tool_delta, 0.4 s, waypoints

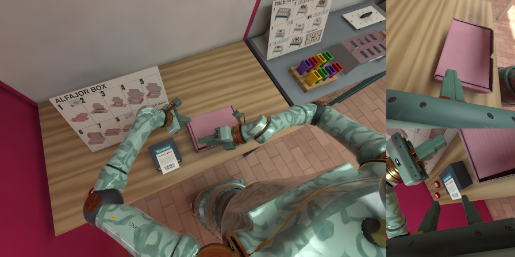R 68 634 190, -77 63 -3, 63 77 3, 44. L -2 691 307, 64 72 28, 38 2 -93, 0. Base. Camera 1636, 3 93 36, 100 -3 0

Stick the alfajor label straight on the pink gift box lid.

R427538575540505535500 L500500500500500500501 B500500500
